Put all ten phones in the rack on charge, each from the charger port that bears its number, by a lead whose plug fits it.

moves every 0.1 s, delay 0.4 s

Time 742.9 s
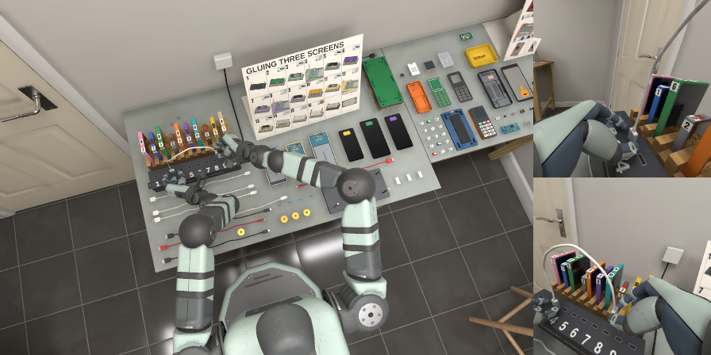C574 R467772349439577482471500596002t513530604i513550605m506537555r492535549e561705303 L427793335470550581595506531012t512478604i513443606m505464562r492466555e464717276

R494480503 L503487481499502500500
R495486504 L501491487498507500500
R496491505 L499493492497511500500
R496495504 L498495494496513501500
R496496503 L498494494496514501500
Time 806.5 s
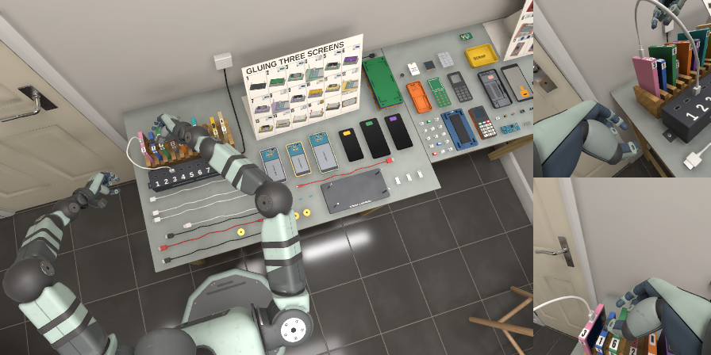C574 R423756359430569481478504598013t512522604i513557605m505537563r492534555e512706294 L384787322543590510522500403012t512478604i513443606m505464562r492466556e383694248

R528496489504497488500 L512496486498498506500
R528497487504498489500 L511497488498498506500
R527499486504498490500 L509497490499498505500
R522499488503498491500 L507497493499499504500e517495502
R516499491502499493500 L504498495499499503500
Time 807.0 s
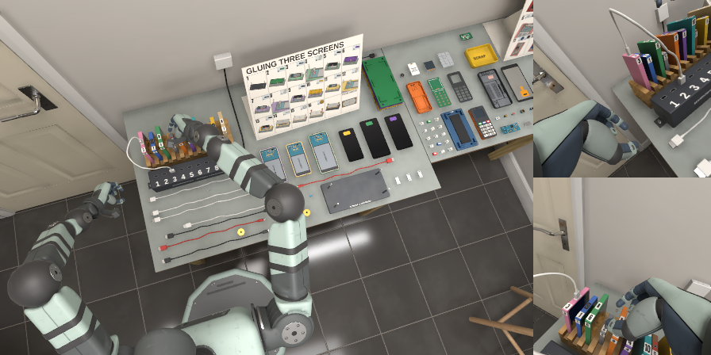C574 R435754356447583484474502597013t512522604i513557605m505537563r492534555e517697291 L389786315533594509526500403012t512478604i513443606m505464562r492466556e390686247

R508499494
L501500499500500501500
hold
hold
hold
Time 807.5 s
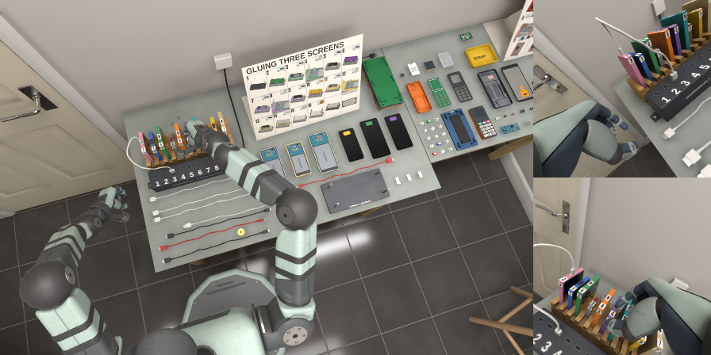C574 R447754351460591488472500596013t512522604i513557605m505537563r492534555e522688286 L392785311525597508528500404012t512478604i513443606m505464562r492466556e399681246

hold
R499499499 L499499499
hold
hold
R500499498 L500500499
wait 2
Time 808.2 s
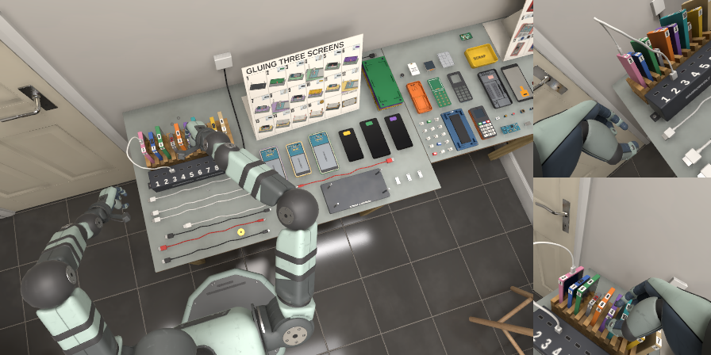C574 R447754351460591488472501596013t512522604i513557605m505537563r492534555e522688286 L392785311524597507528500404012t512478604i513443606m505464562r492466556e400681246

B497498500
B487492500
B473483500
B461475500
B454470499
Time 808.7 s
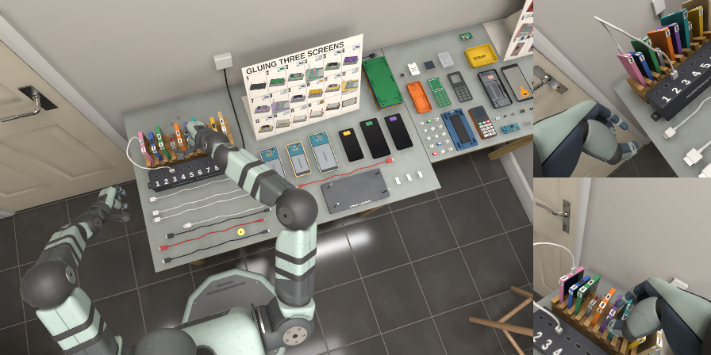C574 R447754351460591488472501596013t512522604i513557605m505537563r492534555e523688285 L392785311525597507528500404012t512478604i513443606m505464562r492466556e400681246

B452469499
B456472500
B465478500
B480487500
hold
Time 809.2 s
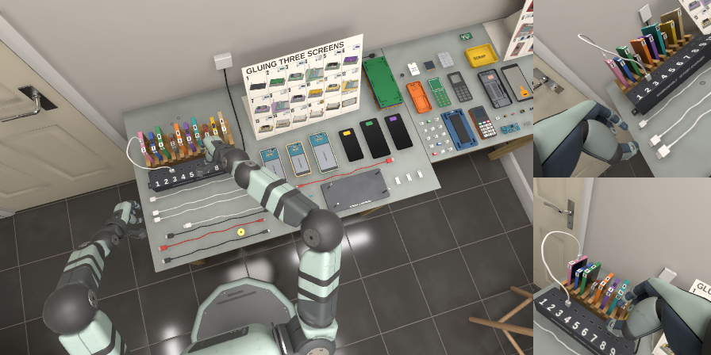C574 R463753337460591488472500596013t512522604i513557605m505537563r492534555e536687274 L407784298524597508528501404012t512478604i513443606m505464562r492466556e413681235

hold
hold
hold
hold
hold
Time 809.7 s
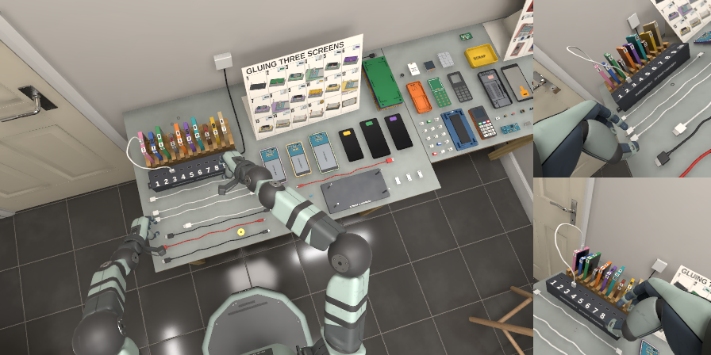C574 R473754328460591488472501596013t512522604i513557605m505537563r492534555e548688263 L418785289525597507528500404012t512478604i513443606m505464562r492466556e426682224

hold
hold
hold
hold
R502499497 L502500495500500502500
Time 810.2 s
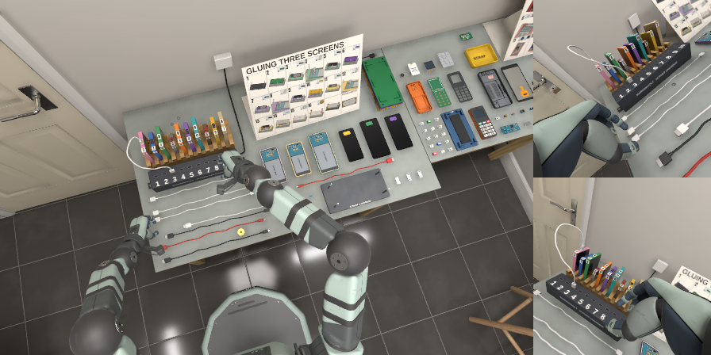C574 R473753328460591488472500596013t512522604i513557605m505537563r492534555e549687263 L418784288524597508528501404012t512478604i513443606m505464562r492466556e426681224

R504499496 L504501491499500505500
R505500495501500499500 L507503487498500507500
R507501494 L509504485497500509500
R508503492500500498500 L509506482497500511500
R509504491500500498500 L509507480496500513500
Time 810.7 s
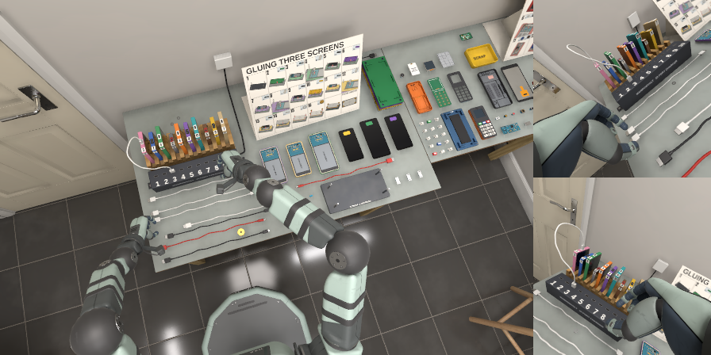C574 R473754328460591488472501596013t512522604i513557605m505537563r492534555e549687263 L418785287522597507528500404012t512478604i513443606m505464562r492466556e428681224

R509505491501500498500 L509508480496500513500e529500503
R509505491 L509507482497500512500e519500501
R505504493 L505505488498500508500e498499499
R501501497500500499500 Le478499497
Le467500496
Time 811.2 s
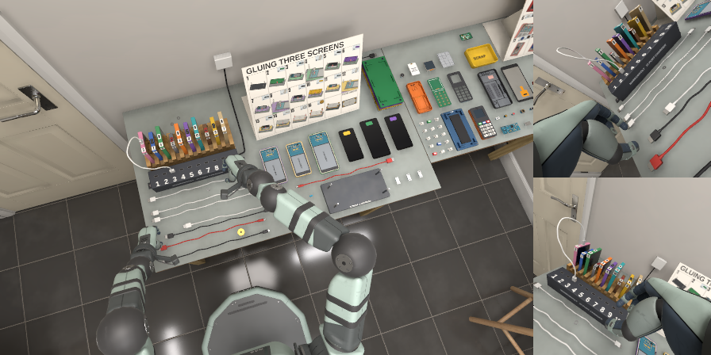C574 R477756324463592489472500596013t512522604i513557605m505537563r492534555e552686261 L422789278502600501528500404012t512478604i513443606m505464562r492466556e442679225

Le465502495
L500499499e465504495
R502500497 L501500497500500502500e473505498
R506503493501500499500 L503503491499500506500
R510507490 L506507486497500511500
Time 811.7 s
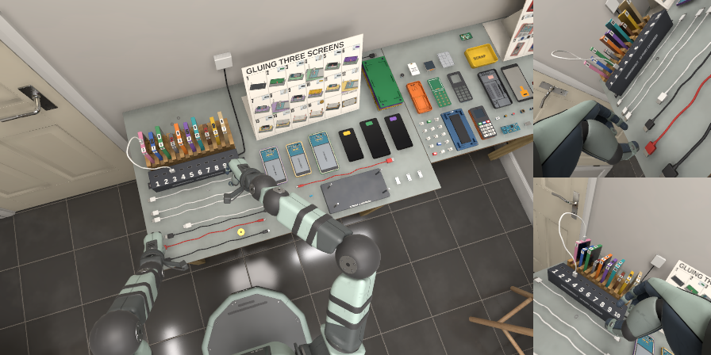C574 R479757323464593489472501596013t512522604i513557605m505537563r492534555e553685261 L423790276495600499528500404012t512478604i513443606m505464562r492466556e436678224

R513509488501500499500 L508509484496500513500
R513510487501499498500i499500500 L508510486496500513500
R512511487 L506510488496499513500e534513515
R511511487500500498500 L504510489496499513500e527516515
R511512486500500498500 L504510491497500513500e520519515
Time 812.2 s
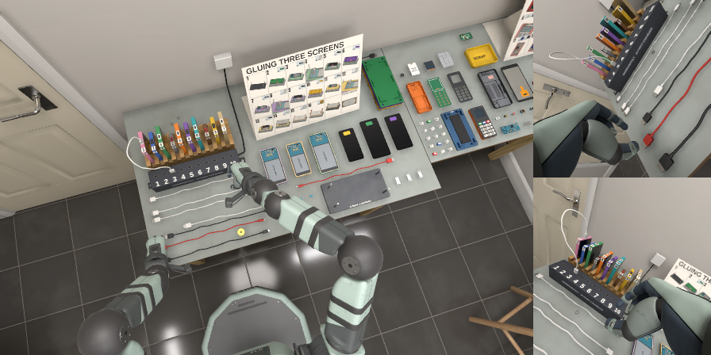C574 R481759320465593490472500596013t512522604i513557605m505537563r492534555e555685261 L424792272485599496528500404012t512478604i513443606m505464562r492466556e431679224

R512513486501500498500t500499500 L504510493497500513500e517522515
R513514485501500498500 L503510494496500513500e515523515
R513514485501500498500 L502510496496500512500e513524514
R512515484501500496500 L502510497497500510500e510523512
R512517483501500495500 L501511498498500508500
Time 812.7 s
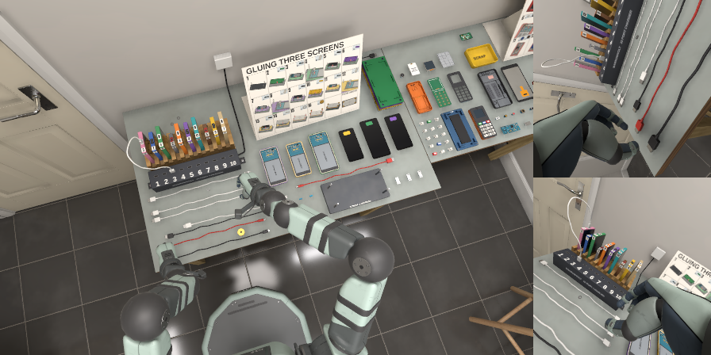C574 R488765314468594490471500596013t512522604i512557605m505537563r492534555e560684259 L426797266463592489528500404012t512478604i513443606m505464562r492466556e446686231

R513519482502500494500 L499510498498500506500e504519509
R514520482502500494500 L498509498499500505500e500518508
R514520482501500494500 L498509498499500504500e497517508
R513519484501500495500 L498508498499500504500
R509515488501500496500 L497506499e496512505
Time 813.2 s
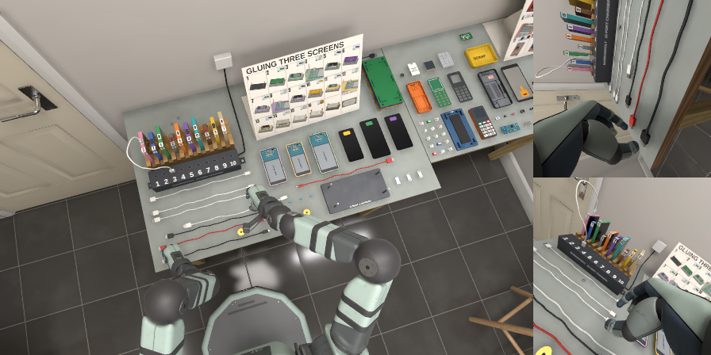C574 R495774307474596492471500596014t512521604i512557605m505537563r492534555e563685259 L427803265447583484528500404012t512478604i513443606m505464562r492466556e453697238

R506511491501500497500 L497504499500500502500e493510504
R503505495 L498502499
hold
hold
hold
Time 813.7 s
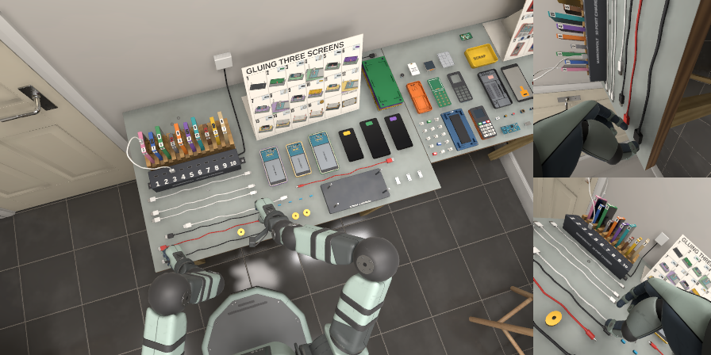C574 R502784299483598495471500596014t512521604i512557605m505537563r492534555e562686260 L426807265441579482529500404012t512478604i513443606m505464562r492466556e452705242

hold
hold
R498499499 L498500499
hold
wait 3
L500501498e495504502
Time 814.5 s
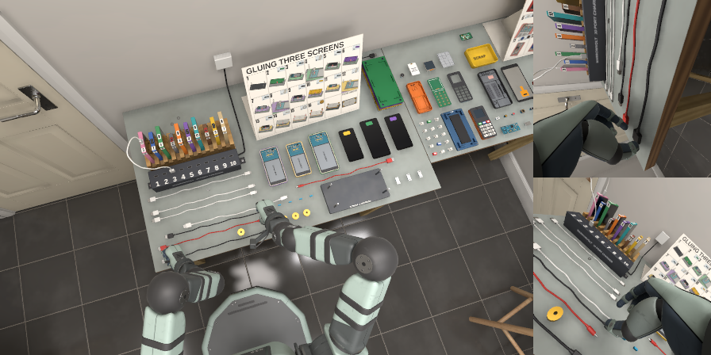C574 R502784299483598495471500596014t512521604i512557605m505537563r492534555e562686260 L425807265441579483528500404012t512478604i513443606m505464562r492466556e452706242

L500503498
L500504499e491507503
L499503499
L499503498
L499503498
L500503499
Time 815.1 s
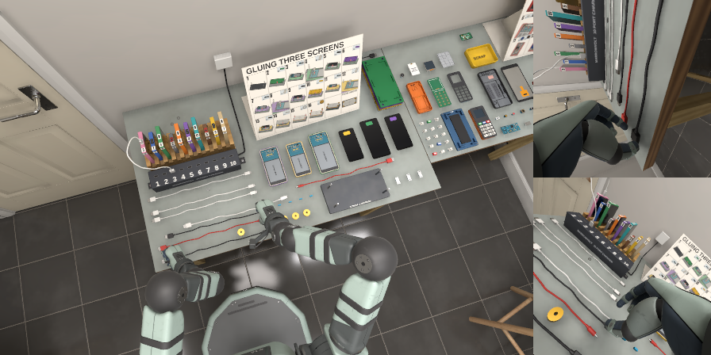C574 R502784299483598495471500596014t512521604i512557605m505537563r492534555e562686260 L425808265441579483528500404012t512478604i513443606m505464562r492466556e451707242

L500503500
L500503500
L500499499
hold
hold
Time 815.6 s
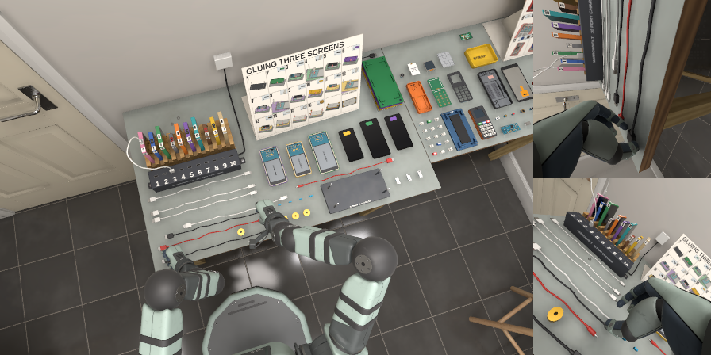C574 R502784299483598495471500596014t512521604i512557605m505537563r492534555e562686260 L425810265441579483529500404012t512478604i512443605m505464562r492466556e449709243

hold
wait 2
Lt501499501i500503500
Lt501496501i501506500
Lt501496500i501506500
Lt500494500i500507500
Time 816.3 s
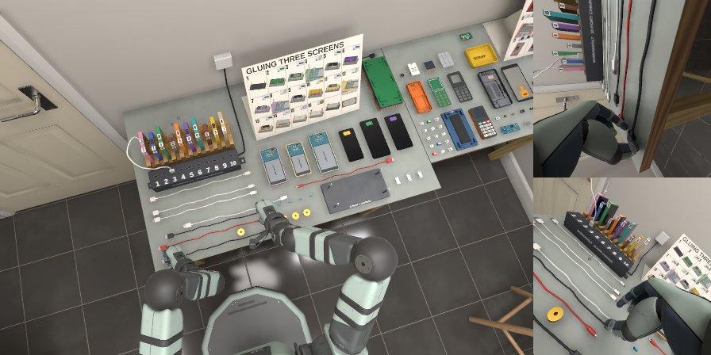C574 R502784299483598495471500596014t512521604i512557605m505537563r492534555e562686260 L425810265441579483528500404012t512478604i513443606m505464562r492466556e449709243

Lt500494500i500507500
Lt500499499i501505499
Lt501491497i502511496m500500499r500500499
Lt502483493i503518492m500500497r500500497
Lt503477491i504521490
Lt502484495i503514494m500500497
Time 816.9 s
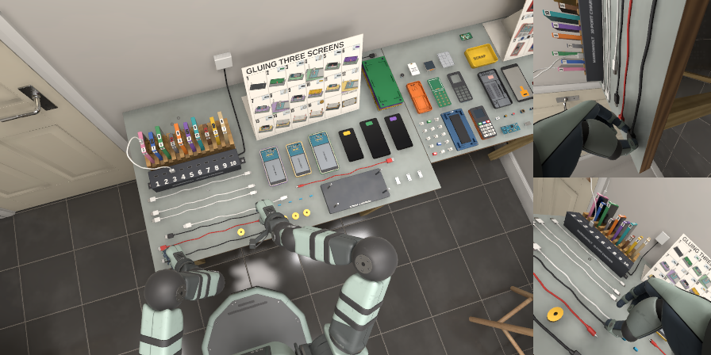C574 R502784299483598495471500596014t512521604i512557605m505537563r492534555e562686260 L425809265441579483528500404005t512474605i513449607m505464563r492466556e449709243

Lt501490498i502509497m500500497r500500498
Lt501490497r500500498
L500497499i501511496m500500497r500500498
L500494499t502486495i502513495r500500498
L500491499t501489496i501511496m500500497r500500498
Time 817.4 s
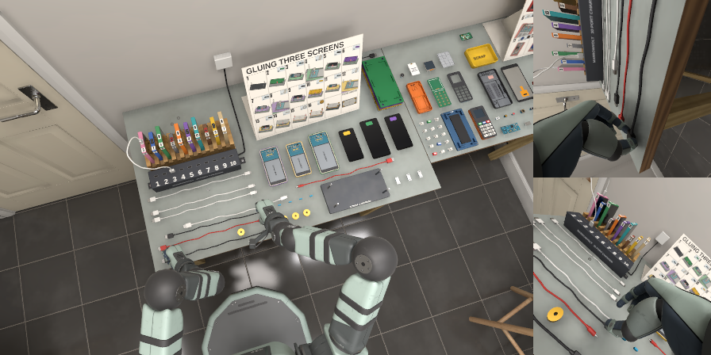C574 R502784299483598495471500596014t512521604i512557605m505537563r492534555e562686260 L425810265441579483529500404004t513474604i513451605m505464560r492466553e449709243

L500492499t501490497i501510497r500500498
L499495499m500500498r500499498
L499498499m500499498
hold
Lr500499499
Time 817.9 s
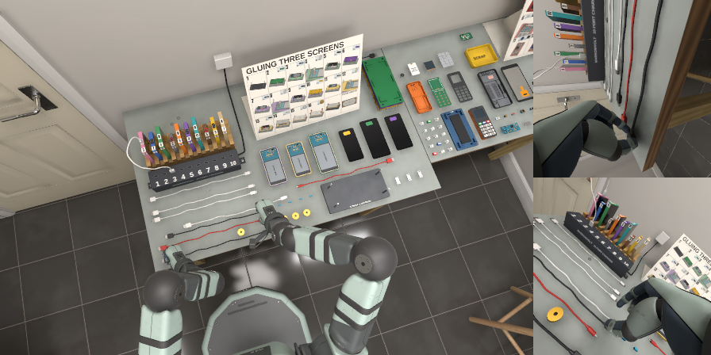C574 R502784299483598495471500596014t512521604i512557605m505537563r492534555e562686260 L425807265441579483528500404004t513474604i513450606m505463555r492466550e449706242

L500498499
L500493499500500498500
L500487499501500496500
L499480499502500494500
L500475499502500492500
L501470499503500491500
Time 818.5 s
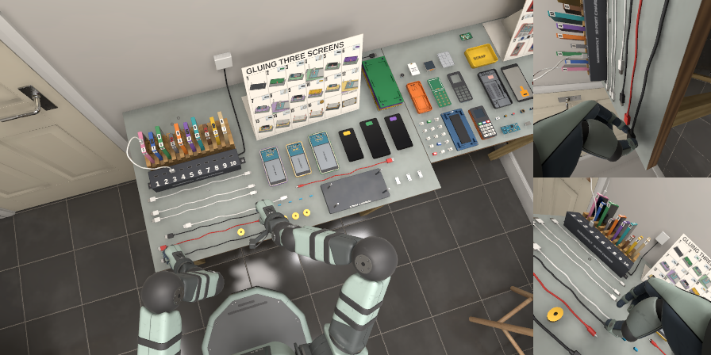C574 R502784299483598495471500596014t512521604i512557605m505537563r492534555e562686260 L425806265441579483528500404005t513474604i513450606m505462553r492464547e449706242

L503467499503500491500
L503466500503500491500
L503467500502500492500
L503467499502500493500
L503466499502500493500e476478472
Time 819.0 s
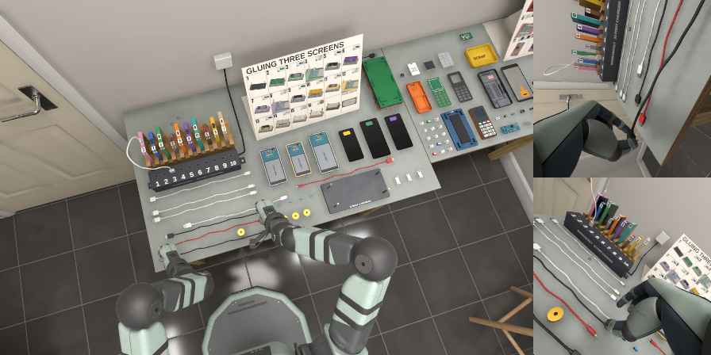C574 R502784299483598495471500596014t512521604i512557605m505537563r492534555e562686260 L426794265452586486528500404005t513474604i513450606m505462553r492464547e441693236

L502466499502500493500
L501467498501500493500
L502468498502500493500
L503468499502500493500
L504467500502500494500
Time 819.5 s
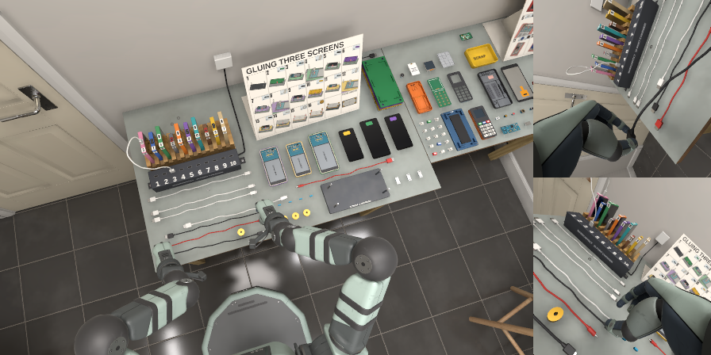C574 R502784299483598495471500596014t512521604i512557605m505537563r492534555e562686260 L428777266464593490528500404005t513474604i513450606m505462553r492464547e430678222

L503466500501500495500
L502466500501500495500
L502467501501500495500
L502467501502500495500
L502468500502500496500e491497483
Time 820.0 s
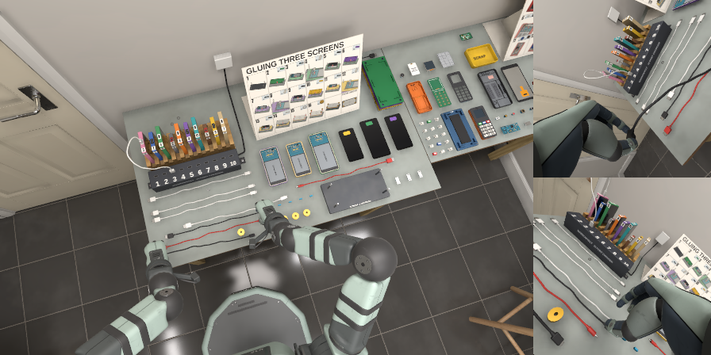C574 R502784299483598495471500596014t512521604i512557605m505537563r492534555e562686260 L430760266475596493528500404005t513474604i513450606m505462553r492464547e421669206

L502470499501500496500e489501488
L501473500501500497500e487504493
L500479500501500497500
L500486500e493503499
L500492499
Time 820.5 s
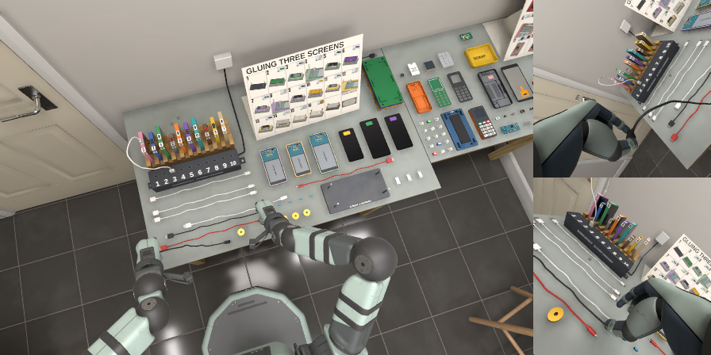C574 R502784299483598495471500596014t512521604i512557605m505537563r492534555e562686260 L431744266483598495528500404005t513474604i513450606m505462553r492464547e416666193

L501497499
hold
hold
hold
hold
